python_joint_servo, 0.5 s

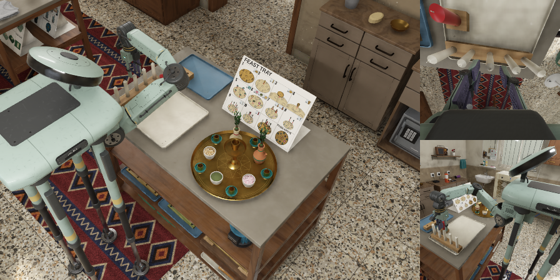R joints 20 111 -79 107 -67 93 -8, 583 279 964, 0 1 -100, -99 -14 0, 40. Torso joints 621. Base. Camera -315 -1086 2377, 46 43 -78, 69 -73 1
arm.servo_j([0.347, 1.934, -1.380, 1.873, -1.166, 1.629, -0.140])
arm.gripper.move(0.040)
torso.move(0.621)
base.move(0.000, 0.000, 0.000)

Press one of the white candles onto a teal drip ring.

arm.servo_j([0.349, 1.878, -1.461, 1.932, -1.245, 1.556, -0.116])
arm.gripper.move(0.031)
